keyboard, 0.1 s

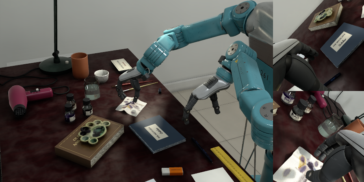R -31 658 1093, 1 100 -1, -88 1 47, 37, tips 15 21 125, 21 73 125, 4 72 126. L 207 593 878, 0 100 0, 93 0 37, 96, tips 15 12 123, 21 -106 124, 4 -106 125. Camera 698, 0 50 87, 100 0 0

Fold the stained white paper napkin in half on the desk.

R> d1 f1 s1 z24 thumb 0 -5 0 index 0 6 0 middle 0 6 0
